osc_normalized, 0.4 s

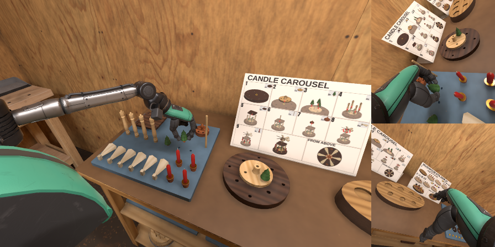R 381 -415 332, 25 0 -97, 97 0 25, 96, tips 15 -12 123, 21 106 124, 4 106 125, -13 107 122, -28 104 102. L 474 355 112, 1 1 -100, -79 61 0, 20, tips 15 -29 124, 24 -64 125, 6 -64 125, -10 -41 57, -22 -41 52. Base. Head 36 32. Camera 107 53 509, 64 50 -58, 59 -80 -5

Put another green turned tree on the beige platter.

[0.000, 0.000, 0.000, 0.000, 0.000, 0.000, -1.00, 0.000, 0.000, 0.000, 0.000, 0.000, 0.000, 0.000, 0.000, 0.000, 0.000, 0.000, 0.000, 0.000, 0.000, 0.000, 0.075, -0.582, 0.202, 0.006, -0.009, 0.002, 0.91, 0.004, -0.031, -0.011, 0.000, 0.015, -0.005, 0.001, 0.023, -0.005, -0.001, -0.008, -0.002, -0.003, -0.006, -0.005, 0.000, 0.000, 0.000, 0.000, 0.000]
